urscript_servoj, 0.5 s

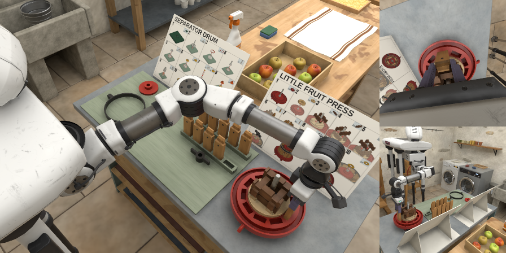R joints 9 104 96 74 75 88 10, 665 -441 157, 0 0 -100, -100 3 0, 37. Torso joints 682. Base. Camera 157 -489 931, 48 45 -75, 70 -71 2
servoj([0.1561, 1.8077, 1.6746, 1.2903, 1.3136, 1.5388, 0.1680])
rq_move(169)
set_torso([0.682])
set_base([0.000, 0.000, 0.0000])

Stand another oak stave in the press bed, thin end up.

servoj([0.0322, 1.8972, 1.5660, 1.3675, 1.2513, 1.6385, 0.4067])
set_base([0.000, 0.000, 0.0001])
